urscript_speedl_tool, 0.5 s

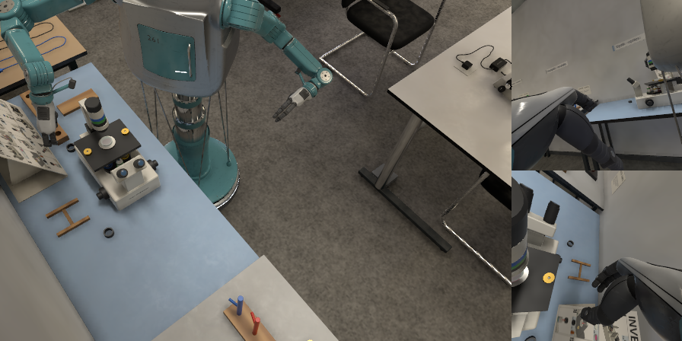R -585 1185 890, -16 96 24, 6 25 -97, 43, tips 15 18 124, 21 75 125, 4 76 126. L 166 1320 1127, -68 67 -28, 22 55 80, 96, tips 15 12 123, 21 -106 124, 4 -106 125. Base. Camera 1471, 5 84 54, 100 -6 0

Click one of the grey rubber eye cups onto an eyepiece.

speedl(in_tool([-0.041, -0.110, 0.201, -0.23, 0.16, 0.20]), a=5) # right
rq_move(143) # right
set_thumb([0.000, 0.000, 0.000]) # right
set_index([0.000, 0.000, 0.000]) # right
set_middle([0.000, 0.000, 0.000]) # right
speedl(in_tool([0.000, 0.000, 0.000, 0.00, 0.00, 0.00]), a=5) # left
rq_move(0) # left
set_thumb([0.000, 0.000, 0.000]) # left
set_index([0.000, 0.000, 0.000]) # left
set_middle([0.000, 0.000, 0.000]) # left
set_base([0.000, 0.000, 0.000])
